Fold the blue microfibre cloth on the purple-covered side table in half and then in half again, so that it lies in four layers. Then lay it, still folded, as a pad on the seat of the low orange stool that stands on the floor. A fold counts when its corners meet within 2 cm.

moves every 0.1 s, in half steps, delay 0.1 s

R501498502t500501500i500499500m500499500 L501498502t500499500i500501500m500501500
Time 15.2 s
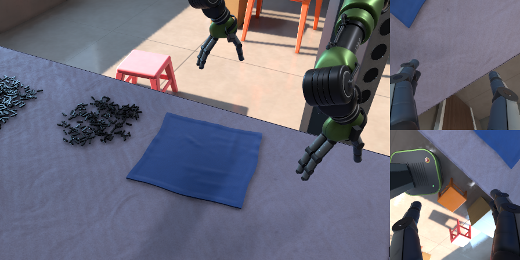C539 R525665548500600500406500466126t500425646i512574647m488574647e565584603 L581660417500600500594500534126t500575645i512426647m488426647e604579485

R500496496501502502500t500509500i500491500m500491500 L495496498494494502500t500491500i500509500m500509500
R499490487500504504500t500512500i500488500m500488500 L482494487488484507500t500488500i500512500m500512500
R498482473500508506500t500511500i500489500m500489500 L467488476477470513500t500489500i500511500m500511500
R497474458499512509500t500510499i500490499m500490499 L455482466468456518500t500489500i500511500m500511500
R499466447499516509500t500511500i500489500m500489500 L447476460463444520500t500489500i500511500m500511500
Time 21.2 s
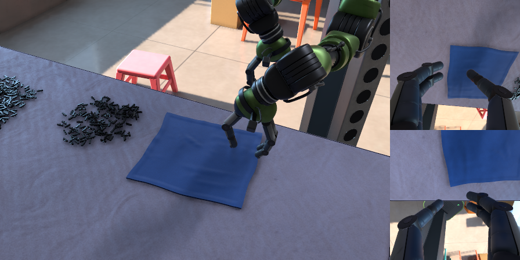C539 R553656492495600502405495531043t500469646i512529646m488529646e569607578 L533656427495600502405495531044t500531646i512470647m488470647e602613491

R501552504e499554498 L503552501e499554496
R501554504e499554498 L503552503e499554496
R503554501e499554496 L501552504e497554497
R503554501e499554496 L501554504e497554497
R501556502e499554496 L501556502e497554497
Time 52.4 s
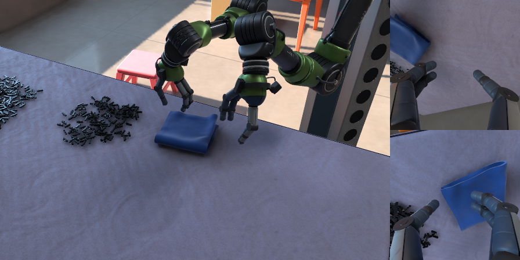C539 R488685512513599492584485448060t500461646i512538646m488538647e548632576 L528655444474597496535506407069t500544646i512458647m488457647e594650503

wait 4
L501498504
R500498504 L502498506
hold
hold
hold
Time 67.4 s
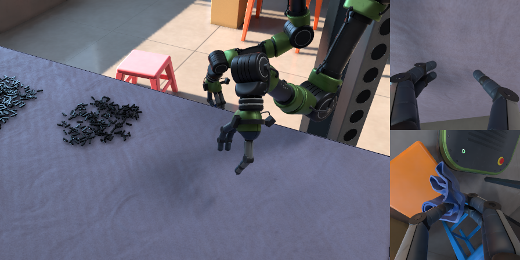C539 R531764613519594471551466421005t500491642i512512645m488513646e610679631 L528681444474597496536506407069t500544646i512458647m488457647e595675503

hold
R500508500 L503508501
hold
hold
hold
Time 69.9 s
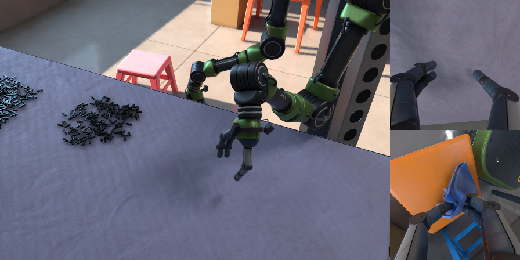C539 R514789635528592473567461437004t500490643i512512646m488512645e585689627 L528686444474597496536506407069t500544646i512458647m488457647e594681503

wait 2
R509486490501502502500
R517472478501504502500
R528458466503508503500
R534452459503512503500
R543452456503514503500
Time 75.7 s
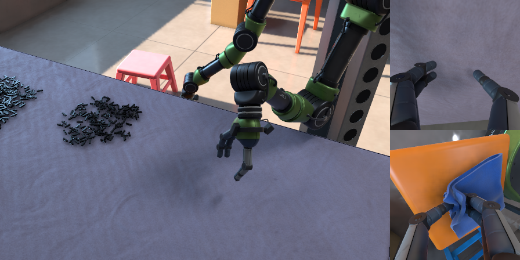C539 R506807643531592478576462447004t500490643i512512645m488512645e558684633 L528686444474597496536505407069t500544646i512458647m488457647e594681503

R495498504504500505500t500497501i500502500m500501500
R492496507504500505500t500482503i500514501m500514501
R490494508504500505500t500490503i500507501m500506501
R488492509504500505500t500483502i500514501m500514501
R488492509504500505500t500495500i500504500m500504500
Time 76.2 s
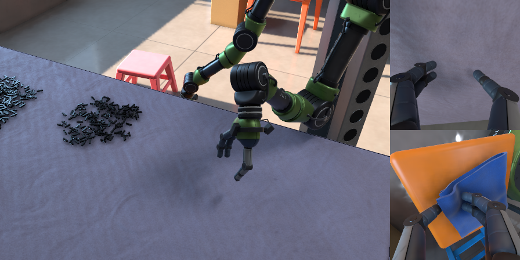C539 R504807644529594480577465447025t500478646i512520647m488521646e558684633 L528686444474597496536505407069t500544646i512458647m488457647e594681503

R487490511504500505500t500489500i500511500m500511500
R485488512502500506500t500485500i500516500m500516500
R490490508501500504500t500480500i500521500m500521500
hold
hold
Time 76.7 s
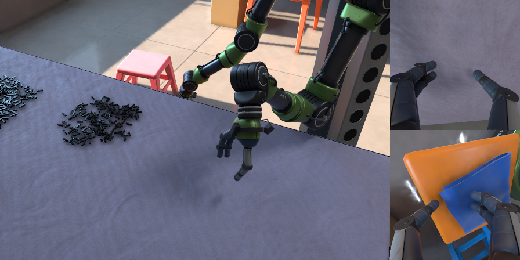C539 R502805646526595482578468446065t500458646i512540647m488541647e559684633 L528686444474597496536505407069t500544646i512458647m488457647e594681503

hold
hold
hold
R501478502
R501452502
R504424505503500503500
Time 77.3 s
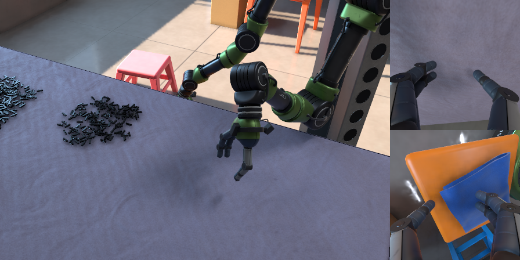C539 R501804646526595482578469446077t500453646i512546647m488546647e560685633 L528686444474597496536505407069t500544646i512458647m488457647e594681503

R507404508505500507500
R513398512508500510500
R516400515509500512500
R516416515508500510500
R513436512505502509500
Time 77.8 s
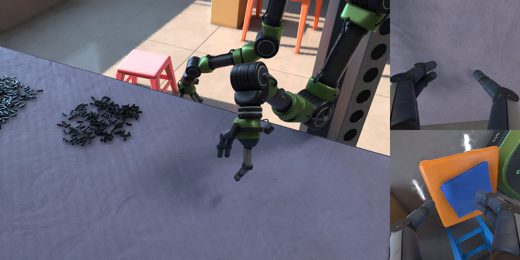C539 R503786649520597486580476445077t500453646i512546647m488547647e579688628 L528686444474597496536506407069t500544646i512458647m488457647e594681503

R507460508504500505500
hold
hold
hold
hold
R495512498501496502500t500504500i500496500m500496500 L485484489498498501500
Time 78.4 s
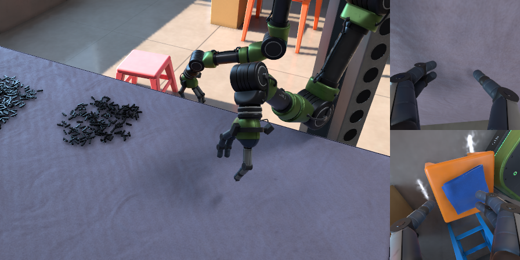C539 R504779650517598488580479444077t500453646i512546647m488547647e586689627 L528686444474597496536506407069t500544646i512458647m488457647e594681503

R490528495501492504500t500512500i500488500m500488500 L467470476497498503500
R485544493502486506500m500488500 L445450463
R482554492503482507500t500507500i500493500m500493500 L436440456496498506500
R482550492503482507500t500505499i500496499m500496499 L439438459
R485542495502486506500t500503500i500497500m500497500 L453446466
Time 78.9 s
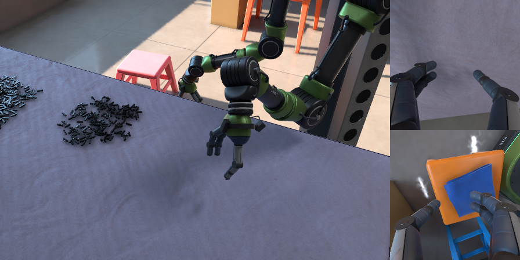C539 R502786649515598491585482450056t500463646i512536647m488536647e583689627 L519678438473596494537505407069t500544646i512458647m488457647e587677498

R492526497501490504500t500506499i500496500m500496500 L471462479497500503500
Rt500512498i500491499m500491499
R499504498501498502500t500503500i500498500m500498500 L497490497499500503500
Rt500498500 L500496500
Rt500494501
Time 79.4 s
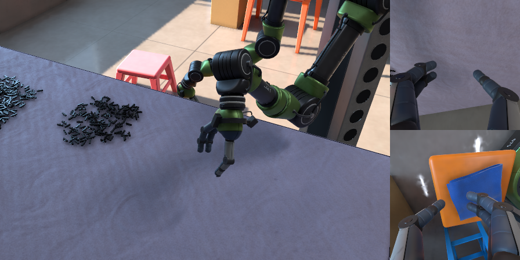C539 R500791648514599493588484455040t500472645i512530646m488530646e580688628 L514673434471595493537504407069t500544646i512458647m488457647e580672493

hold
hold
L502500499
hold
L504500499
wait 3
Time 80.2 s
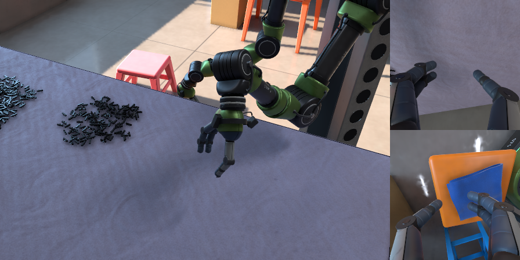C539 R500791648514599493588485455047t500467645i512531646m488531646e580688628 L514673434471595493537504407069t500544646i512458647m488457647e580672493

L500500500
R501508502e500512500 L500508500e497510499
R501526502e500528500 L500524500e497526499
R500542500e498544501 L503542501e498544501
R500550500e500552500 L503550501e500552500
R500546500e500550500 L503546501e500548500
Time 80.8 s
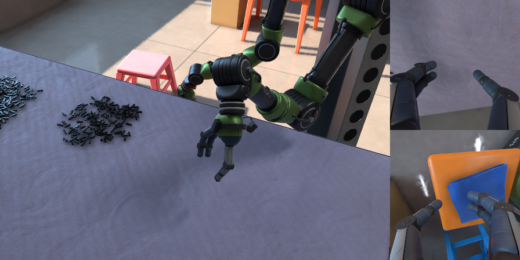C539 R500795648514599493588484455047t500467645i512531646m488531646e580692628 L514678434471595493537504407069t500544646i512458647m488457647e580676493

R502532499e500534500 L502532499e497534499
hold
hold
L501500502
hold
hold
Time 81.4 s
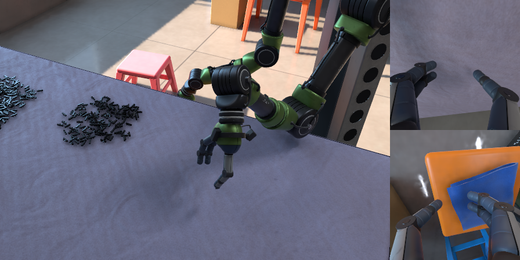C539 R500801648514599493588484455047t500467645i512531646m488531646e580698628 L514683434471595493537504407069t500544646i512458647m488457647e580682493

hold
R500516494499500498500t500501500i500499500
R499532487499500496500t500505500i500496500m500496500
R499542485t500502500i500499500m500499500
R499542492t500505499i500496499m500496499
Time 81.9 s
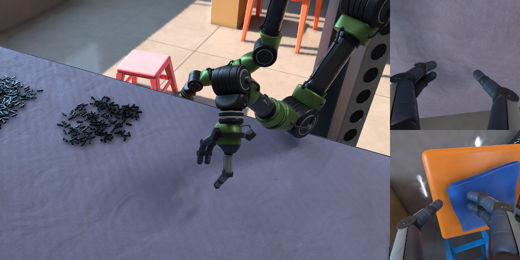C539 R500804647515599492588483455043t500469645i512530646m488530646e578698628 L514683434471595493537504407069t500544646i512458647m488457647e580682493

R501534497t500499500i500501500m500501500
R500524500
R500514500
R502508499m500501501
hold
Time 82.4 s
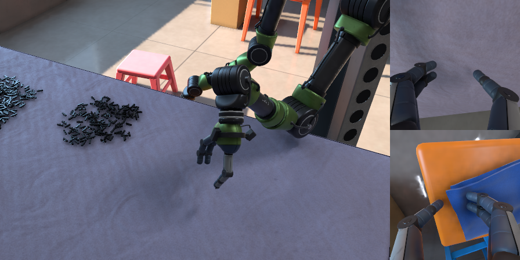C539 R500809646516598492588483455043t500469645i512529646m488530646e573698629 L514683434471595493537504407069t500544646i512458647m488457647e580682493

Ri500501501
hold
R504504500500500500500
Ri500501501
hold
R504504499499500498500t500502500i500499500m500499500
R506504498496500495500t500507499i500495499m500495499
R507504497495500493500t500505500i500495500m500495500
R507504497495500493500
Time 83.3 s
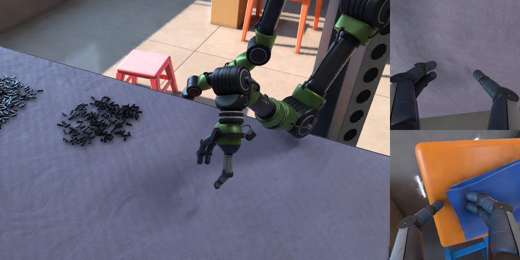C539 R500809646517598491587481455040t500471645i512528646m488529646e572697630 L514683434471595493537504407069t500544646i512458647m488457647e580682493

R507504497495500493500t500503501i500497501m500496501
R509504496495500491500i500496501m500496501
R511504496494500489500t500504500m500496500
R511504496493500488500t500504500i500496500m500495500
R511506496492500486500t500505500i500495500m500495500
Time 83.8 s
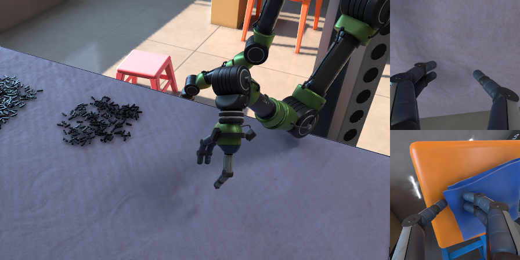C539 R501809645523597488586474456029t500477645i512523646m488523647e569697630 L514683434471595493537504407069t500544646i512458647m488457647e580682493

R511506496491500482500i500496500m500496500
R511504496491500482500t500504500i500496500m500496500
R509504496492500484500t500504501i500497501m500496501
R509504496493500488500i500497501m500496501
Ri500497501m500496501
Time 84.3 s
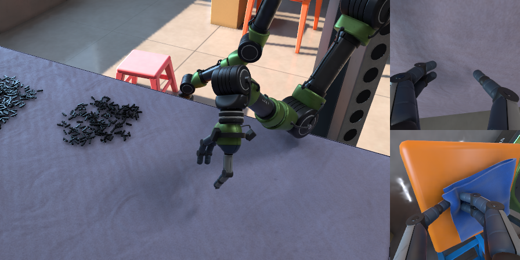C539 R502810645533593483583463458016t500484645i512517646m488517646e563695632 L514683434471595493537504407069t500544646i512458647m488457647e580682493

Rt500503499i500497499m500497499
Rt500509496i500493497m500492497
Rt500515494i500489496m500489496
Rt500514494i500489496m500489496
hold
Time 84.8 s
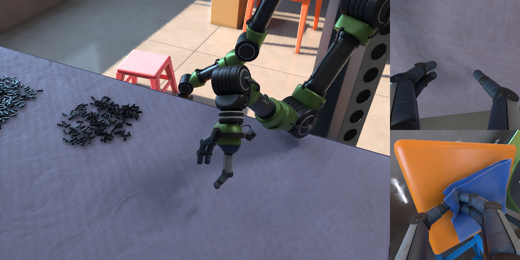C539 R503810644536591482581459459005t500491643i512513645m488513646e561695633 L514683434471595493537504407069t500544646i512458647m488457647e580682493

Rt500509496
hold
hold
R504486500
R507468497
R515452494
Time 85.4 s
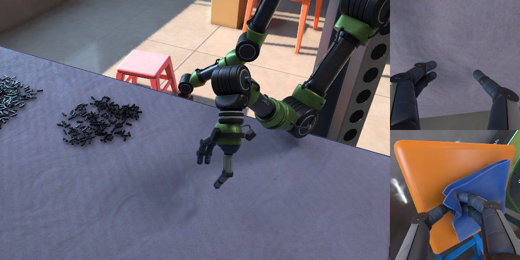C539 R503809644536591482581459459003t500493643i512512645m488512646e561695633 L514683434471595493537504407069t500544646i512458647m488457647e580682493

R518442491m500490496
R520442490i500491497
R520450490
R514466492
hold
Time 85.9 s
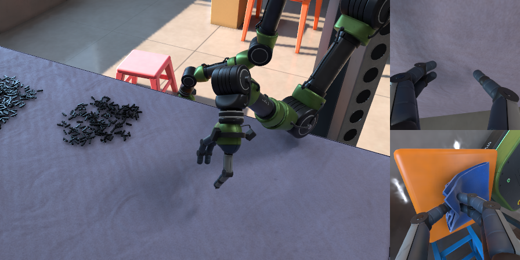C539 R507798643536592482582460459002t500492643i512511645m488512646e574698630 L514683434471595493537504407069t500544646i512458647m488457647e580682493

hold
hold
hold
R495512504
R488526507
R482538509
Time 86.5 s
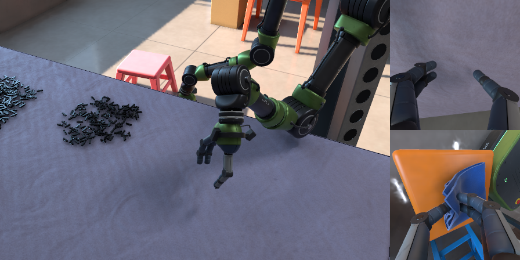C539 R507797642536591482582459459002t500492643i512511645m488512646e575698629 L514683434471595493537504407069t500544646i512458647m488457647e580682493

R482546509
R486544508
R489540506
R493526505501500502500t500504498i500495498m500494498
R493512505501500504500t500496501i500501500m500501500
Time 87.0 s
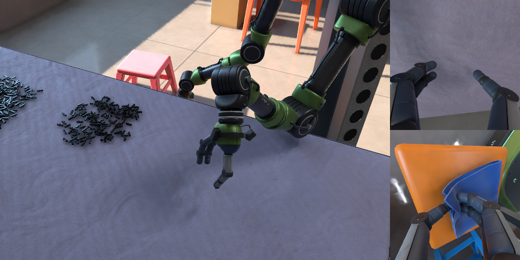C539 R504806644537591481581459459002t500492643i512511645m488512646e565696632 L514683434471595493537504407069t500544646i512458647m488457647e580682493

R491502505503500507500t500482502i500513501m500513501
R489496506505500509500t500490502i500506501m500506501
R488494507506500511500t500484501i500514501m500513500
R486492508506500511500t500495500i500505500m500504500
R484490508506500511500t500489500i500511500m500511500
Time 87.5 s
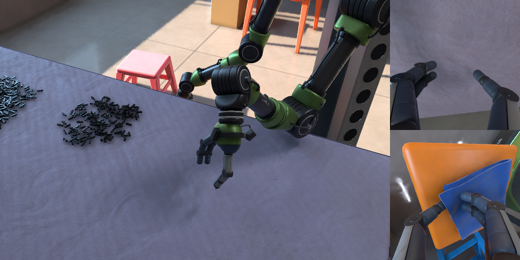C539 R502807645533593484583463458024t500479645i512520646m488520647e565696632 L514683434471595493537504407069t500544646i512458647m488457647e580682493

R484486508506500511500t500485500i500516500m500516500
R489472506504500511500
R497452503504498511500
R518436497504496511500
R540430491507496512500
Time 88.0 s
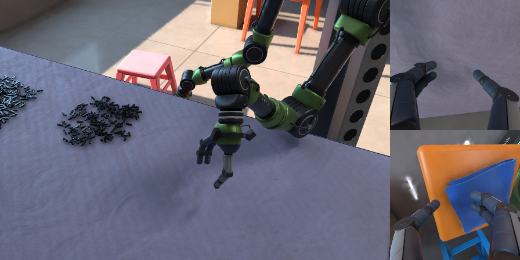C539 R499803646525596487586471457059t500461645i512537647m488537646e570697630 L514683434471595493537504407069t500544646i512458647m488457647e580682493

R565442486507494512500
R582462484506494511500
R580480485504494509500
R566490488503496507500
R540496493
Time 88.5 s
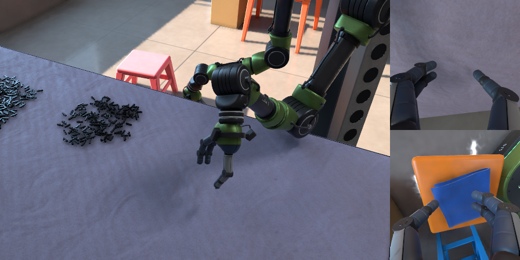C539 R510793644518598492589480459061t500460645i512539646m488538646e592698625 L514683434471595493537504407069t500544646i512458647m488457647e580682493

R522498496
hold
hold
hold
R493508505494506502500
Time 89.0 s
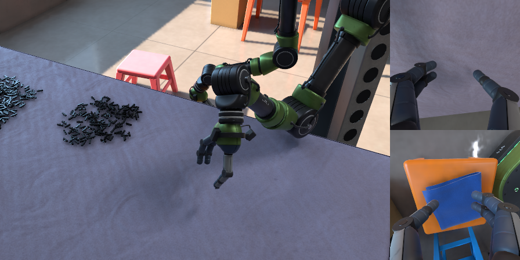C539 R515793643516598493590482460061t500460645i512539646m488538646e599698624 L514683434471595493537504407069t500544646i512458647m488457647e580682493

R484516508489514506500
R471524515483522511500
R467528521480530516500
R463530527479534519500
R463528533477538519500
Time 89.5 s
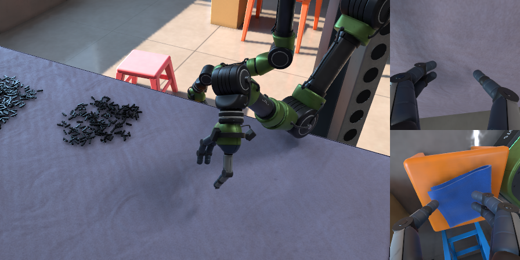C539 R511797645508598482585483450061t500460645i512539646m488538646e594698624 L514683434471595493537504407069t500544646i512458647m488457647e580682493

R464526539479538519500
R463522544480540520500
R465518549482540520500
R469516553484540519500
R473512559486540520500
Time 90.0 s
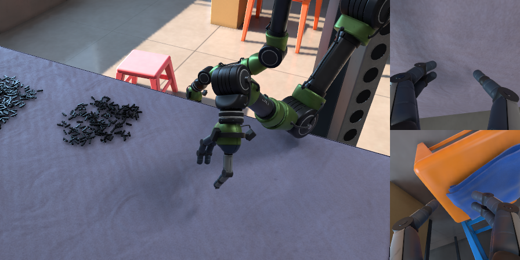C539 R502802653489594467571485431061t500460645i512539646m488538646e586698627 L514683434471595493537504407069t500544646i512458647m488457647e580682493

R477512562486542520500
R481510567488542519500
R484508566489540517500
R488506560490536514500
R493504550493528511500
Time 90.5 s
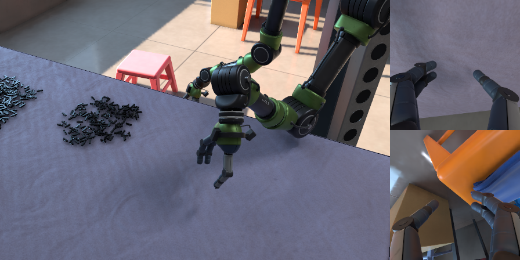C539 R497804666467588465551485415061t500460645i512539646m488538646e580698631 L514683434471595493537504407069t500544646i512458647m488457647e580682493

R498502533497518508500
hold
R500500506
hold
hold
hold
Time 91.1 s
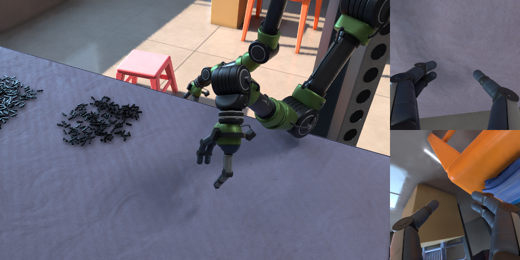C539 R496804671460585467542485411061t500460645i512539646m488538646e578698633 L514683434471595493537504407069t500544646i512458647m488457647e580682493

R500494500 L502494499
R500480500e498482501 L502480499e500482500
R502464499e498464501 L502464499e500464500
R503450501e498448501 L503450501e500450500
R503448501e497446503 L503448501e501446502
R501456502e497454503 L503456501e500456500
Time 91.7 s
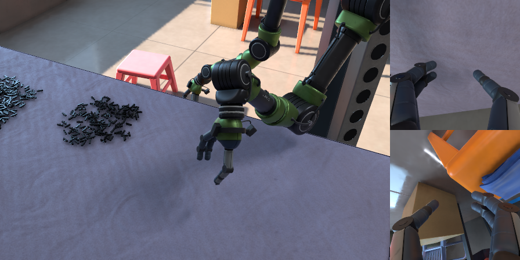C539 R496800671460585467542485411061t500460645i512539646m488538646e578694633 L514678434471595493537504407069t500544646i512458647m488457647e580678493

hold
R500488500
hold
hold
hold
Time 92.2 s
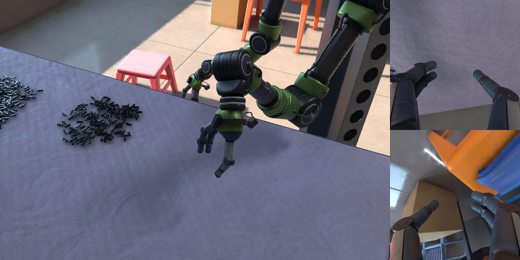C539 R496794671460585467542485411061t500460645i512539646m488538646e578688633 L514673434471595493537504407069t500544646i512458647m488457647e580672493

R510502481503492497500t500505500i500495500m500495500
R519504461505484492500t500508500i500492500m500492500
R534508436510474488500t500505500i500497500m500497500
R543508422515466484500i500498500m500498500
R553510414517462483500t500505500i500495500m500495500
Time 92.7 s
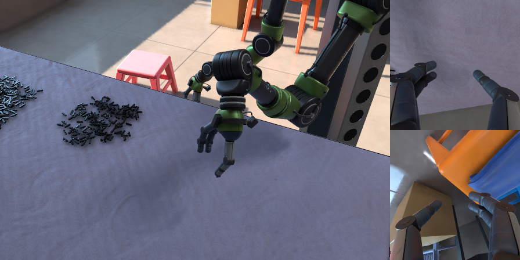C539 R499795664467588467550486414050t500466645i512534647m488533646e580688631 L514673434471595493537504407069t500544646i512458647m488457647e580672493

R558508416519458482500i500495500m500495500
R562508421520458484500t500505500i500495500
R565508428520458484500i500498500
R568508436520458486500t500508498i500494499m500494499
R568508442520458486500t500502500i500498500m500498500
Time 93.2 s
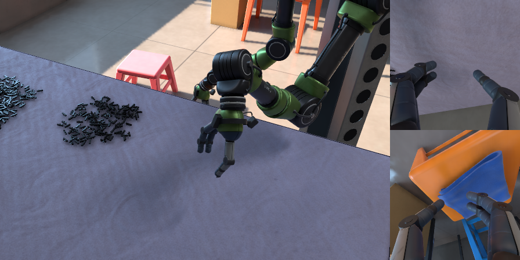C539 R512797648487596473571490430041t500471645i512529647m488529646e592688624 L514673434471595493537504407069t500544646i512458647m488457647e580672493

R571508450522458485500t500507498i500494499m500494499
R571508456523460487500t500497501i500501501m500501501
R569506463524460489500
R565504469522460490500
R555502477520466490500i500501500m500501500
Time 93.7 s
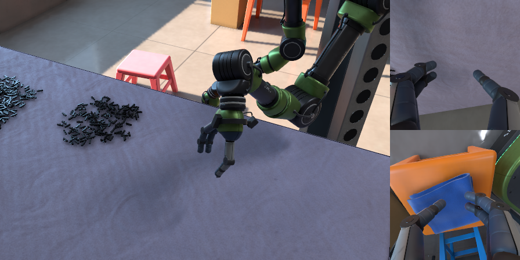C539 R527799640502599488588493452036t500473645i512527647m488526647e604687622 L514673434471595493537504407069t500544646i512458647m488457647e580672493

R544502486515472494500
R529500491509482496500
hold
hold
R502500499500500500500
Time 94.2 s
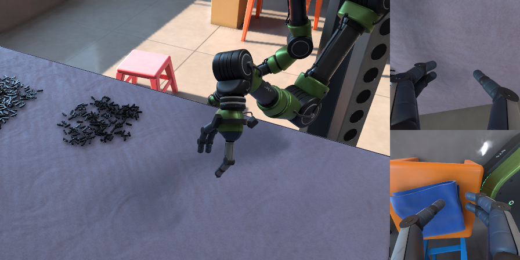C539 R534799637507600498594493466037t500472645i512527647m488527647e611685623 L514673434471595493537504407069t500544646i512458647m488457647e580672493

R501500502
hold
R501506502
R500520500
R500532500
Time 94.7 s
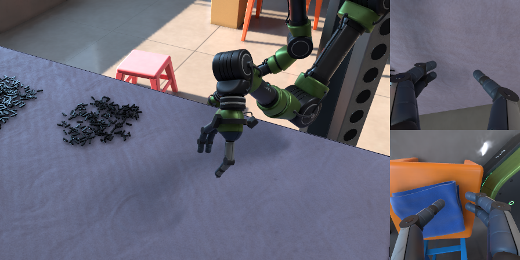C539 R534800637507600498594493466037t500472645i512527647m488527647e611685623 L514673434471595493537504407069t500544646i512458647m488457647e580672493

R498538501
R501534502
R501526502
R502516499t500501500i500499500m500499500
R504508499t500505499i500496499m500496499
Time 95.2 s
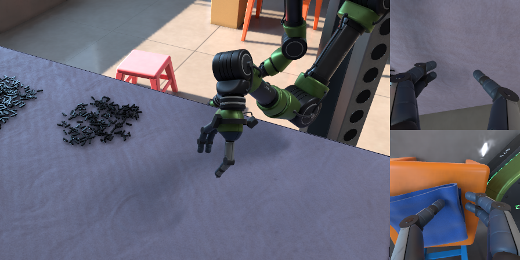C539 R534806637507600498594493466037t500472645i512527647m488527647e605686624 L514673434471595493537504407069t500544646i512458647m488457647e580672493

Rt500505500i500495500m500495500
R504502500i500495500m500495500
Rt500504500i500496500m500496500
R506500500t500504500i500495500m500495500
R506500498t500505500i500495500m500495500
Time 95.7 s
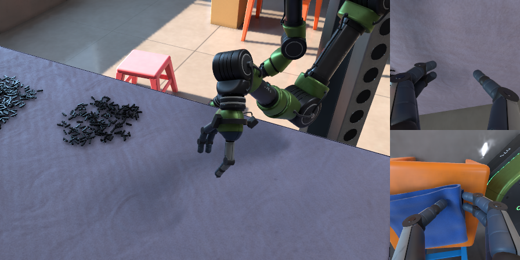C539 R535807637507600498594493466027t500478645i512522647m488521646e605687624 L514673434471595493537504407069t500544646i512458647m488457647e580672493

Ri500495500
R504500499t500504500i500495500m500495500
Rt500505500i500495500m500495500
Rt500501500i500499500m500499500
Rt500506498i500496499m500496499
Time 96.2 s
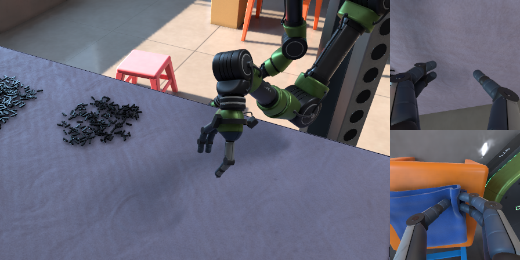C539 R535807637507600498594493466014t500484645i512515647m488515647e606686624 L514673434471595493537504407069t500544646i512458647m488457647e580672493

Rt500509496i500493497m500493497
Rt500511496i500492497m500492497
hold
hold
Ri500495498m500496499
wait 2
R504498500499500498500t500503499i500496499m500497499
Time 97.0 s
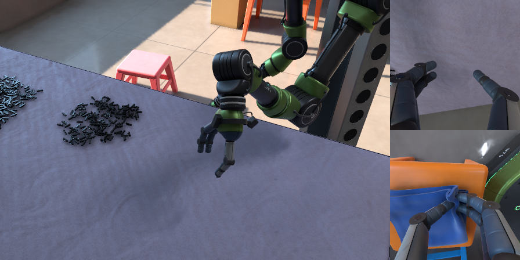C539 R535807637507600498594493466003t500490643i512511645m488509645e606686624 L514673434471595493537504407069t500544646i512458647m488457647e580672493

R508498499498500494500t500498500i500501500m500502500
R512496498496500491500t500487502i500511501m500512501
R513496495494500489500t500491503i500507502m500509502
R513496495494500489500t500483502i500514501m500515501
R515496494496500489500t500490502i500505501m500506501
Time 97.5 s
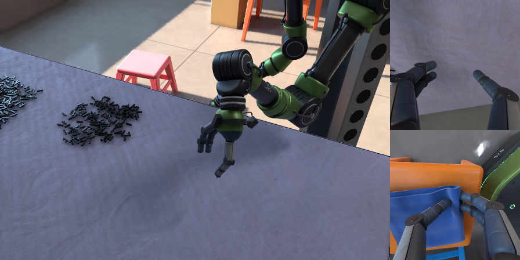C539 R537807636512599496593488466019t500481645i512518646m488518646e606686624 L514673434471595493537504407069t500544646i512458647m488457647e580672493

R513496495496500491500t500482500i500512500m500512500
R511496496497498493500t500481499i500511500m500511500
R507496497t500482499
R504494499499500496500t500488499
R504476499
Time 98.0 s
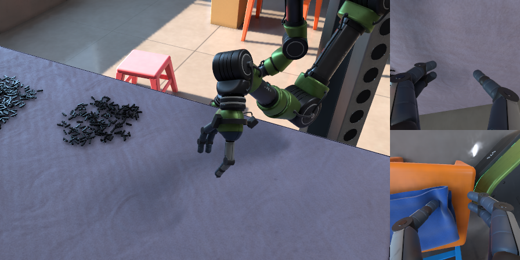C539 R540806635517598494593482467057t500458645i512532647m488532646e606686624 L514673434471595493537504407069t500544646i512458647m488457647e580672493

R500456500t500499500
R482436509500502500500t500502500
R457426516501506502500t500500501i500509500m500509501
R433430525501508502500t500492501i500517500m500517501
R416438532501510502500t500485501i500523500m500523500
